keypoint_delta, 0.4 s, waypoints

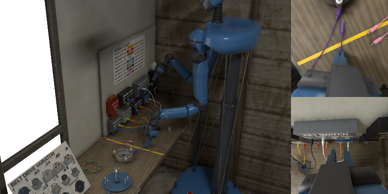R 78 986 2568, -52 84 15, 28 0 96, 26. L 18 1236 1946, -27 95 -15, -49 0 87, 2. Base. Camera 1256, 0 41 91, 100 -1 0

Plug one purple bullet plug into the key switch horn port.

R500500500 L512501531501501496497501504 B500500500
